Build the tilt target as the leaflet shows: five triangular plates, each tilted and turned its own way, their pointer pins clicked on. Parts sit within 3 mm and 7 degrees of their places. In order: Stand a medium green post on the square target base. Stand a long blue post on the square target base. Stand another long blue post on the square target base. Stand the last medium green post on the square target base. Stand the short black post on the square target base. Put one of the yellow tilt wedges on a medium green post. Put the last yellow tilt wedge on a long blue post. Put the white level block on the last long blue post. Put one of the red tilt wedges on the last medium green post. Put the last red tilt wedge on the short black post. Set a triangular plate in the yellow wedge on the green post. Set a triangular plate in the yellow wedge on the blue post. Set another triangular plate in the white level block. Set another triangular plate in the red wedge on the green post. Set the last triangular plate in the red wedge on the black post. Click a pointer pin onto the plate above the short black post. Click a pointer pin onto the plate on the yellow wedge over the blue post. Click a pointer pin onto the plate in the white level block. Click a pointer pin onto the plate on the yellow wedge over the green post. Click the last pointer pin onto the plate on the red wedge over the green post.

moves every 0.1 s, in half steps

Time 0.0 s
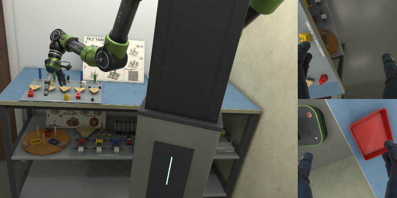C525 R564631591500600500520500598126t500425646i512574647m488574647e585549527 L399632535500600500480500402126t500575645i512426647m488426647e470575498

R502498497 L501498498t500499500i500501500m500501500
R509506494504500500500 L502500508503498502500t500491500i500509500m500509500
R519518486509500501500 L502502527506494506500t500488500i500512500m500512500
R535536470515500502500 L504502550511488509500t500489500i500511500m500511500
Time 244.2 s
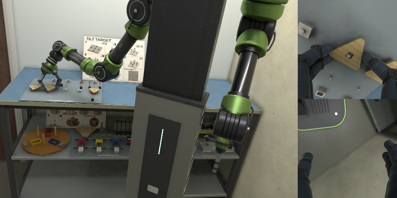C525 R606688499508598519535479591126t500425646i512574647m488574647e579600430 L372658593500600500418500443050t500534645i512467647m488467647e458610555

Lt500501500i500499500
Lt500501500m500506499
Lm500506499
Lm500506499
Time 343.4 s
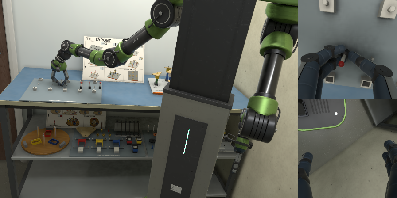C525 R631688503507598519535479591126t500425646i512574647m488574647e604600434 L381659613507600501401507484002t500509644i512488646m488491646e467594569

L503488499
L507476500
L526464504
L548456510
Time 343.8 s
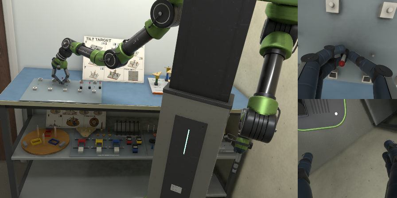C525 R631688503508598519535479591126t500425646i512574647m488574647e604600434 L383655614507600501401507484002t500509644i512488646m488492645e468596568

L578452519502500501500
L600450526503502502500
L614452533507504504500
L619454536510510506500
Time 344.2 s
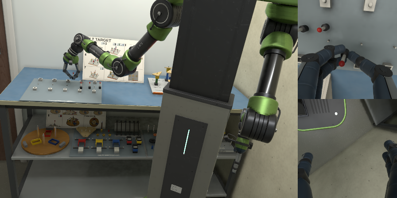C525 R631688503508598519535479591126t500425646i512574647m488574647e604600434 L400647619504600504401505486002t500509644i512488646m488492645e479605566

L621458537510516506500
L623462538507522507500
L622466540506528506500
L622468542504530505500
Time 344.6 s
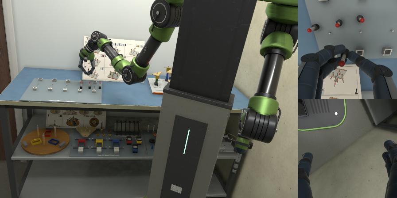C525 R631688503508598519535479591126t500425646i512574647m488574647e604600433 L421640626500600508400500500002t500509644i512488646m488492645e493613563

L621468544503532502500
L620468546503532502500
L620470546503532499500
L620472546501532498500t500489495i500513494m500507497
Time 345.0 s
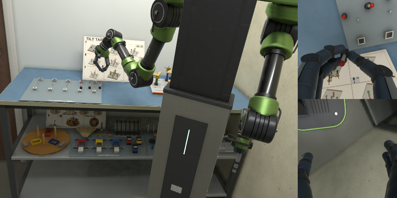C525 R631688503508598519535479591126t500425646i512574647m488574647e604600433 L442635635500600510402498519002t500509644i512488646m488492645e502616561

L619474547501532498500
L619476547499532497500
L618476549499532494500
L620476550495532492500
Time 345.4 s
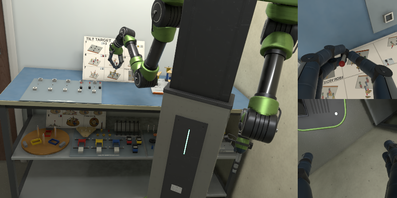C525 R631688503507598519535479591126t500425646i512574647m488574647e604600433 L463631644504600509407500538002t500509644i512488646m488492645e508617563

L619476552494532491500
L619480552493532493500
L619480552491532492500
L618482554489532491500
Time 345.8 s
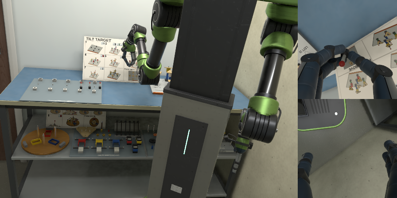C525 R631688503507598519535479591126t500425646i512574647m488574647e604600433 L484628653509600502417506555002t500509644i512488646m488492645e513615569

L618482554487532491500
L617484555487532491500
L618484556487532491500
L618486556484534492500
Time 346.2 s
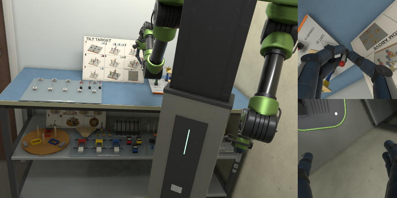C525 R631688503507598519535479591126t500425646i512574647m488574647e604600433 L504625663513599491430516569002t500509644i512488646m488492645e517610580

L617488558482534491500
L617490558481534493500
L616492560481532493500
L616492560480532494500
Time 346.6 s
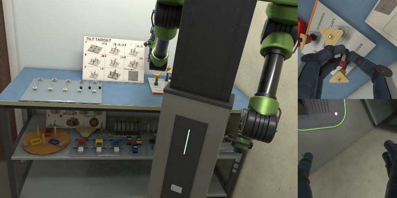C525 R631688503507598519535479591126t500425646i512574647m488574647e604600433 L522624673514597478444526579002t500509644i512488646m488492645e524601593

L615494561478530493500
L615498561480530494500
L606502561482524495500
L594506553484518499500
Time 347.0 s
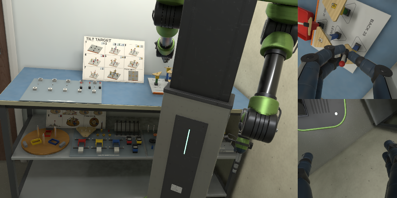C525 R631688503507598519535479591126t500425646i512574647m488574647e604600433 L542624684512592463460539583002t500509644i512488646m488492645e533585607

L574512540487510501500
L554514527492506502500i500514494m500506498
L529512514
hold
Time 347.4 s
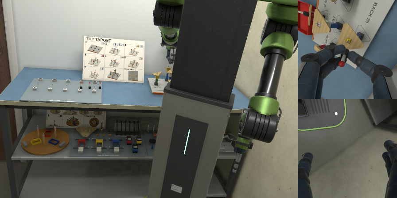C525 R631689503507598519535480591126t500425646i512574647m488574647e604599433 L553626690509589455464545582002t500509644i512488646m488492645e539570615

hold
hold
hold
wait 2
L498496496t500490496
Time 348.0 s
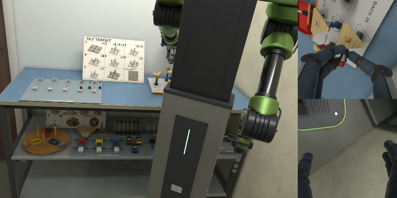C525 R631688503507598519535479591126t500425646i512574647m488574647e604599433 L553627690509589456464544582002t500509644i512488646m488492645e539570615

hold
hold
hold
hold
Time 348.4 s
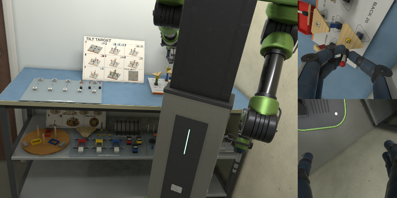C525 R631688503507598519535479591126t500425646i512574647m488574647e604599433 L553627690509589456464544582002t500509644i512488646m488492645e539570615

L491504492501502503500
L483508486t500490496i500513494m500505498
L480512483502502504500
L485512483
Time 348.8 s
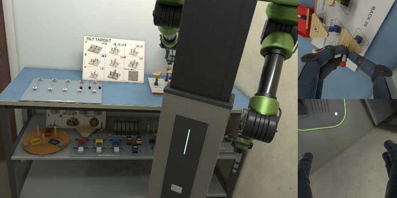C525 R631689503507598519535479591126t500425646i512574647m488574647e604599433 L551628689508590456464543583002t500510644i512489645m488492645e538574613

L493510488502502501500
L497506493
hold
hold
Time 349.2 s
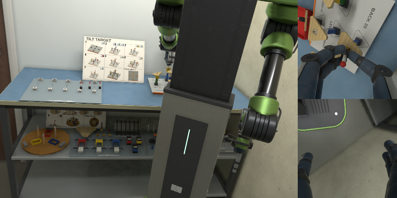C525 R631688503507598519535479591126t500425646i512574647m488574647e604599433 L549630688507590457464542583002t500510644i512489645m488492645e538577612

hold
L500500496
L500504496
L502506494
L500506496
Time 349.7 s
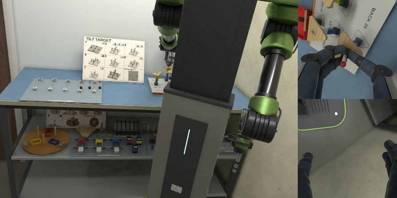C525 R631688503507598519535479591126t500425646i512574647m488574647e604599433 L550630687507590457464543583002t500510644i512489645m488492645e538577612

L500502496502500501500
L500500493504500500500
L500500488509500501500
L501500487512500500500
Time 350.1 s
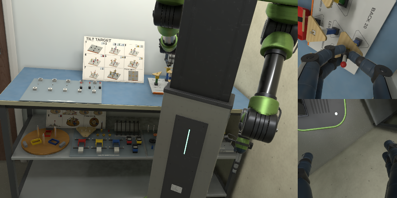C525 R631688503507598519535479591126t500425646i512574647m488574647e604599433 L550631686506591460464540585002t500510644i512489645m488492645e537580610

L502500485511500502500
L501504487509500501500
L500508488
L499512490t500491496i500512495m500504499
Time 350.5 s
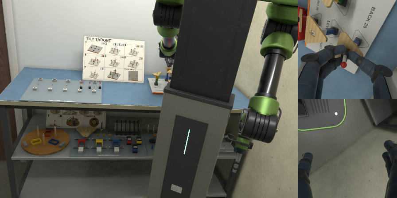C525 R631688503507598519535479591126t500425646i512574647m488574647e604599433 L550631685506593465464535587002t500510644i512489645m488493645e538586606

L499514490502500501500
L499516490
L500520488
L501520491
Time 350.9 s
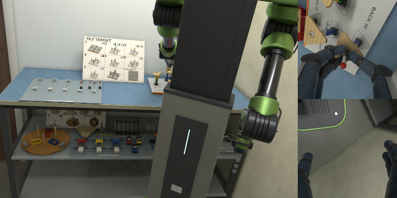C525 R631689503507598519535479591126t500425646i512574647m488574647e604600433 L550632684506594466464534587001t500509644i512489645m488493645e538587604

L501520491
Lt500490496
L499518490t500488495i500509497m500507497
L500514493496500500500
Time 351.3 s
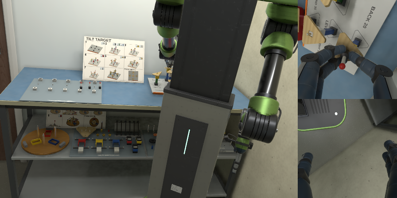C525 R631689503507598519535479591126t500425646i512574647m488574647e604600434 L550633685506594466464533587001t500509643i512489645m488494645e538587604

L499510494493500500500
L500506500491500499500
L498504503489500498500
L498500506489500498500t500489495i500512496
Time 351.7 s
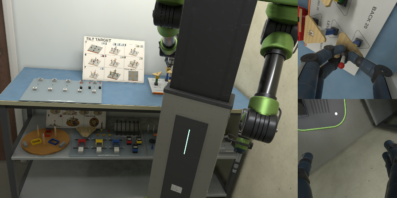C525 R631689503507598519535479591126t500425646i512574647m488574647e604600433 L550633685506592461464538585000t500508643i512488646m488494645e538584607

L498498506491500499500
L498496503
L497498501497500501500
hold
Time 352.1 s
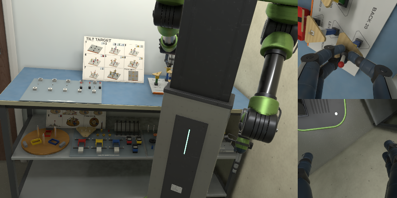C525 R631688503507598519535479591126t500425646i512574647m488574647e604600433 L550633686506591458464541584000t500508643i512487646m488494645e538580610

hold
L501498498
Lt500491496i500512495m500506497
hold
L500496500
hold
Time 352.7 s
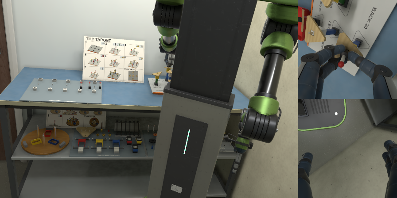C525 R631688503507598519535479591126t500425646i512574647m488574647e604599433 L550632686506591458464541584001t500508643i512488646m488494645e538579610

L499494502
Lt500493497i500508497m500504498
Lt500498499i500502499m500501499
Lt500501500i500499500m500499500
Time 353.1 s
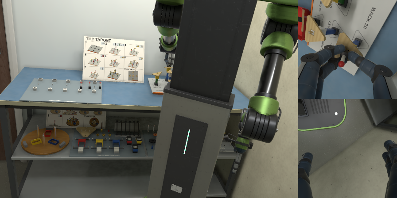C525 R631688503507598519535479591126t500425646i512574647m488574647e604599433 L550632687506591458464541584001t500509644i512487646m488493645e538579611

Lt500502500i500498500m500498500
Lt500503500i500497500m500497500
Lt500505500i500496500m500494500
Lt500510501i500491500m500486501
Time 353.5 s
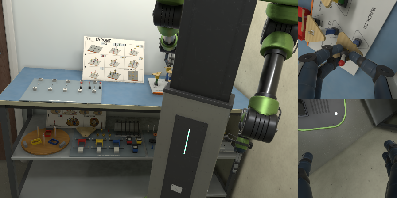C525 R631688503507598519535479591126t500425646i512574647m488574647e604599433 L550632687506591458464541584006t500511644i512484647m488492645e538579611

Lt500510502i500491500m500484502
Li500496500m500489502
Lm500496501
Lt500502500i500502500m500501500
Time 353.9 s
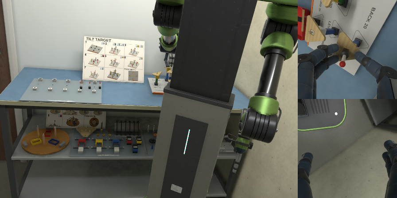C525 R631688503507598519535479591126t500425646i512574647m488574647e604599433 L550632687506591458464541584027t500522646i512478647m488478647e538579611

hold
Lm500501500
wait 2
L500494500
L499490502
L500484504
L497480505503496502500
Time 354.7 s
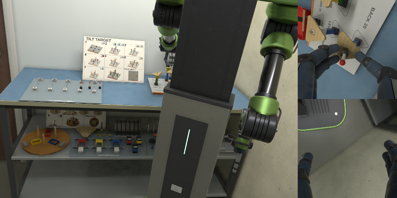C525 R631688503507598519535479591126t500425646i512574647m488574647e604599433 L550631687506591458464541584027t500523645i512478647m488478647e538578611

L496478507507492504500
L494482506512488508500
L492490509510490506500
L491498511508492505500
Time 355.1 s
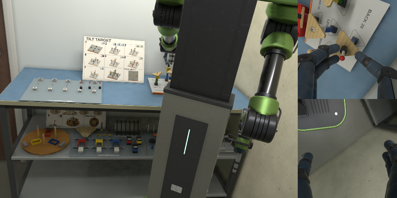C525 R631688503507598519535479591126t500425646i512574647m488574647e604599433 L549628689505593463458536584027t500523645i512478647m488478647e538579610

L491502511
L492504509
L494502506
L498500503
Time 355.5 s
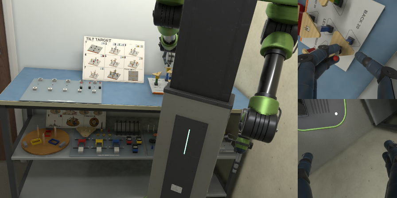C525 R631688503507598519535479591126t500425646i512574647m488574647e604599433 L547629691505593465456534583027t500523645i512478647m488478647e538577611

hold
hold
L499498497
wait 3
L501500498
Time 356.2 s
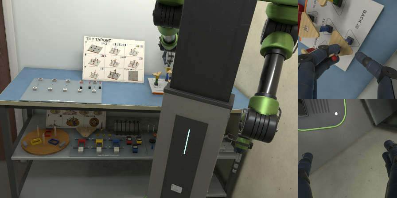C525 R631688503507598519535479591126t500425646i512574647m488574647e604599433 L547629692505593465456534583027t500523645i512478647m488478647e538577612

L502500497
hold
L502500494502500501500
L501498491506500502500
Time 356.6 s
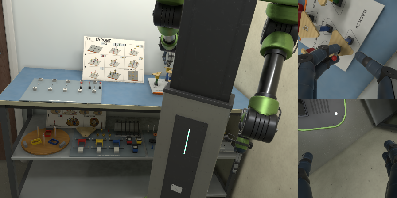C525 R631688503507598519535479591126t500425646i512574647m488574647e604599433 L547629692505594465456534583027t500523645i512478647m488478647e538577611

L501498487509500501500
L500498486512500500500
L501500487509500501500
L500502488506500502500
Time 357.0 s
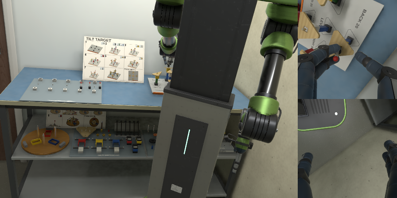C525 R631688503507598519535479591126t500425646i512574647m488574647e604599433 L547629690504595471456528585027t500523645i512478647m488478646e538584607

L501506491504500500500
L500510493
L500512493
L500514493
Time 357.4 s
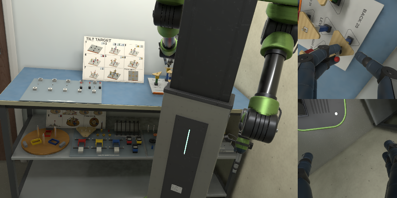C525 R631689503507598519535479591126t500425646i512574647m488574647e604599433 L548629689504596473456526586026t500523645i512479646m488479646e538586606

L500516493
hold
L499512494
L498506499i500498502m500498502
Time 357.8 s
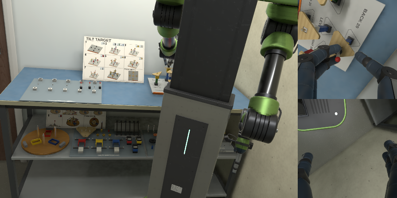C525 R631689503507598519535479591126t500425646i512574647m488574647e604600433 L548630689504596472456527586026t500523645i512480646m488480646e538586606

L498502503497500501500i500498502m500498502
L497500505493500500500
L497500508488500500500i500498501
L498498511488500500500
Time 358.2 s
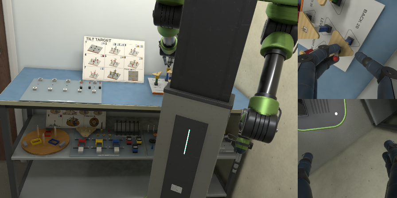C525 R631689503507598519535479591126t500425646i512574647m488574647e604600433 L547630690504595469456530585028t500523645i512478647m488478647e538582608

L499496509491500499500
L502494501i500501499m500500499
L504492490m500501499
L504492486
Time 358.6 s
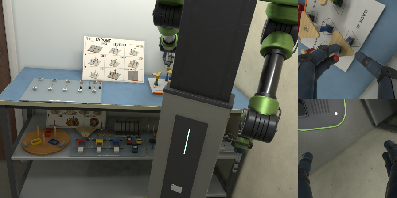C525 R631688503507598519535480591126t500425646i512574647m488574647e604599433 L547630691505593465456534583028t500523645i512478647m488478647e538578611

L505492484
L506494487
hold
hold
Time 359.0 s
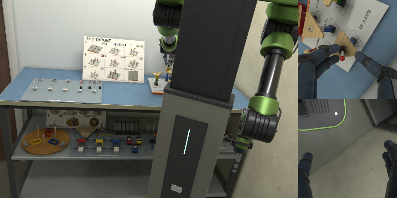C525 R631688503507598519535479591126t500425646i512574647m488574647e604599433 L549629689505594465456533583027t500523645i512478647m488478647e538581609

L500498496
hold
hold
L499484502
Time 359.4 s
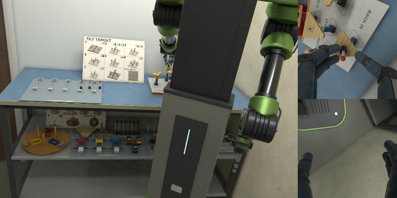C525 R631688503507598519535479591126t500425646i512574647m488574647e604599433 L549629689505593465456534583027t500523645i512478647m488478647e538581609

L499470509
L498446518
L493432519t500497500i500503500m500503500
L470436495506498502500t500496499i500503499m500504499
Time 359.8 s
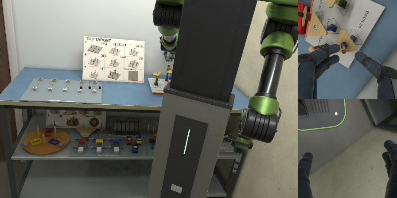C525 R631688503507598519535479591126t500425646i512574647m488574647e604599433 L548621691505593465456534583027t500522645i512479647m488479647e538576612

L444452465511496505500t500497500i500503500m500503500
L420480432517490506500t500495499i500504499m500504499
L408500418521486508500t500501500i500499500m500499500
L401514410521482511500t500501500i500500501m500500501
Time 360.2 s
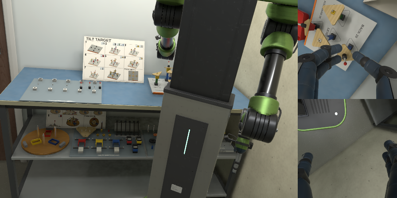C525 R631688503507598519535479591126t500425646i512574647m488574647e604599433 L536616683503597474451524584018t500518645i512482646m488482646e533590603

L399520409520480513500t500502501i500499501m500499501
L397522413519480512500
L396524414517480511500
L396524417515480510500
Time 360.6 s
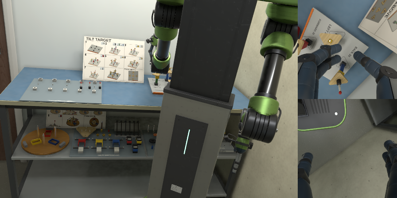C525 R631688503507598519535479591126t500425646i512574647m488574647e604600433 L519620669499599487440510579022t500520646i512481647m488481647e526605587

L395524419514480511500
L394524421512478510500
L393524422511478509500
L392524424509478508500
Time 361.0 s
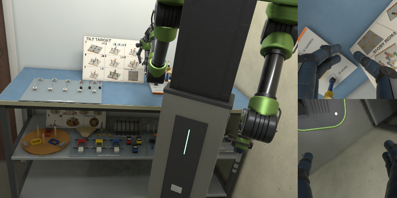C525 R631688503507598519535479591126t500425646i512574647m488574647e604600433 L502623657495600494431501573021t500520646i512481647m488481647e521614572

L391526428507480507500
L391526428507480504500
L390526430505480503500
L389526432503478502500
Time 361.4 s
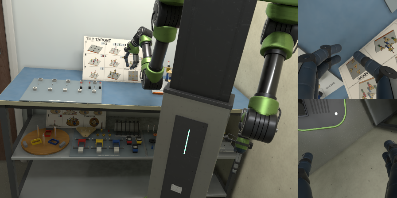C525 R631688503507598519535479591126t500425646i512574647m488574647e604600433 L481629642492600498422495562021t500520646i512481647m488481647e517618561

L390526435503478499500
L388526438501478498500
L386528437500478496500
L384528440500478493500
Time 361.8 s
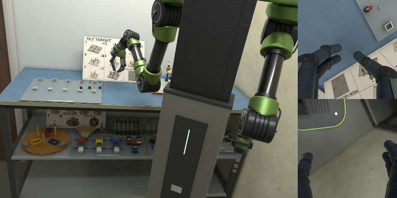C525 R631688503507598519535479591126t500425646i512574647m488574647e604600433 L463633632494600499415495552021t500520646i512481647m488481647e512620555

L385530443501478491500
L382528446501480491500
L384530447499482490500
L391530455499486490500
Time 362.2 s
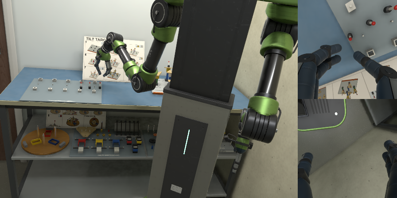C525 R631688503507598519535479591126t500425646i512574647m488574647e604600433 L443639622500600498409501541021t500520646i512481647m488481647e505619554

L402530464498490489500
L423528472
L442524482499498497500
L470516491
